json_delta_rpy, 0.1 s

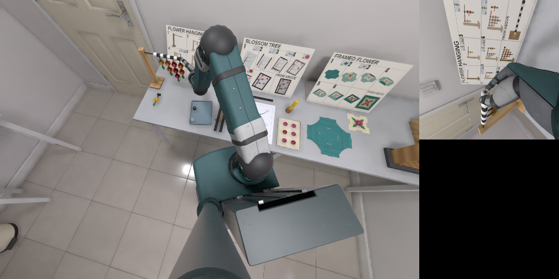R 731 146 248, 80 49 34, 52 -31 -79, 7, tips 15 31 125, 15 63 125, 6 44 67. Base. Camera -6 161 836, 35 -8 -93, -22 -97 0

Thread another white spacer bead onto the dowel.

{"arm": {"position": {"x": 2.1, "y": 4.1, "z": 0.0}, "grip": 0.00}}
